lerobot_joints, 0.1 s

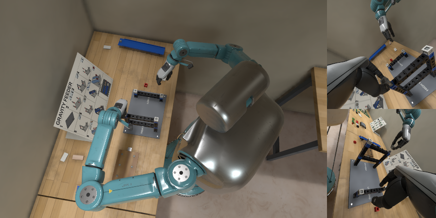R joints 39 43 -42 112 73 -73 -27, 410 -139 210, 0 0 -100, 25 97 0, 21, tips 15 22 125, 15 73 125, 6 43 74. L joints 82 56 -88 116 79 -49 1, 434 147 260, 0 1 -100, -50 87 1, 7, tips 16 -31 124, 16 -61 125, 6 -45 62. Torso joints 383. Base. Camera 90 343 1282, 19 -31 -93, -78 -63 5
{"right_j1.pos": 39.5, "right_j2.pos": 42.5, "right_j3.pos": -42.2, "right_j4.pos": 112.3, "right_j5.pos": 72.8, "right_j6.pos": -73.3, "right_j7.pos": -27.3, "right_grip.pos": 22, "right_thumb_x.pos": 15.4, "right_thumb_y.pos": 21.5, "right_thumb_z.pos": 124.5, "right_index_x.pos": 15.0, "right_index_y.pos": 72.7, "right_index_z.pos": 125.2, "right_middle_x.pos": 6.4, "right_middle_y.pos": 43.2, "right_middle_z.pos": 73.7, "left_j1.pos": 82.0, "left_j2.pos": 55.6, "left_j3.pos": -88.3, "left_j4.pos": 116.4, "left_j5.pos": 79.1, "left_j6.pos": -48.9, "left_j7.pos": 1.3, "left_grip.pos": 8, "left_thumb_x.pos": 16.3, "left_thumb_y.pos": -31.0, "left_thumb_z.pos": 124.2, "left_index_x.pos": 15.8, "left_index_y.pos": -61.4, "left_index_z.pos": 125.2, "left_middle_x.pos": 6.2, "left_middle_y.pos": -45.1, "left_middle_z.pos": 62.5, "t1.pos": 382.5, "forward.pos": 0.0, "left.pos": 0.0, "turn_left.pos": 0.0}

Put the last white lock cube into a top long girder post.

{"right_j1.pos": 39.5, "right_j2.pos": 42.5, "right_j3.pos": -42.2, "right_j4.pos": 112.3, "right_j5.pos": 72.8, "right_j6.pos": -73.3, "right_j7.pos": -27.3, "right_grip.pos": 23, "right_thumb_x.pos": 15.5, "right_thumb_y.pos": 21.6, "right_thumb_z.pos": 124.6, "right_index_x.pos": 15.1, "right_index_y.pos": 73.2, "right_index_z.pos": 125.4, "right_middle_x.pos": 6.4, "right_middle_y.pos": 43.3, "right_middle_z.pos": 73.9, "left_j1.pos": 81.2, "left_j2.pos": 54.7, "left_j3.pos": -88.7, "left_j4.pos": 115.9, "left_j5.pos": 77.7, "left_j6.pos": -48.1, "left_j7.pos": 2.1, "left_grip.pos": 0, "left_thumb_x.pos": 17.2, "left_thumb_y.pos": -39.1, "left_thumb_z.pos": 122.2, "left_index_x.pos": 16.3, "left_index_y.pos": -54.6, "left_index_z.pos": 123.0, "left_middle_x.pos": 6.1, "left_middle_y.pos": -45.1, "left_middle_z.pos": 62.4, "t1.pos": 382.6, "forward.pos": 0.0, "left.pos": 0.0, "turn_left.pos": 0.0}
